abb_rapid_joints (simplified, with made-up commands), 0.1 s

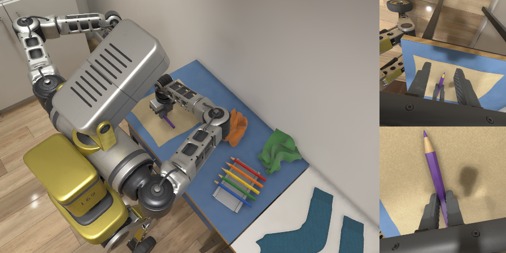R joints 87 -4 -107 81 -90 73 3, 388 89 813, 0 0 -100, 99 -14 0, 13. L joints 90 76 -91 105 -72 82 109, 393 312 923, -5 -34 -94, 99 -14 0, 39. Torso joints 373. Base. Camera -84 -361 1789, 45 28 -85, 67 -73 11
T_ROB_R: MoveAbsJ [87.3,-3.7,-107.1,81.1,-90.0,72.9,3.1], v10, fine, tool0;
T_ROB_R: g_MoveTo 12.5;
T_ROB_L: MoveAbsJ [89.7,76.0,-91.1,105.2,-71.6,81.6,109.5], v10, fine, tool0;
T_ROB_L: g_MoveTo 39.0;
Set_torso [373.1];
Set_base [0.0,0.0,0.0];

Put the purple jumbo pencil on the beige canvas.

T_ROB_R: MoveAbsJ [87.2,-3.7,-107.2,81.1,-90.1,72.8,3.6], v10, fine, tool0;
T_ROB_R: g_MoveTo 27.5;
Set_base [-0.2,0.0,0.0];
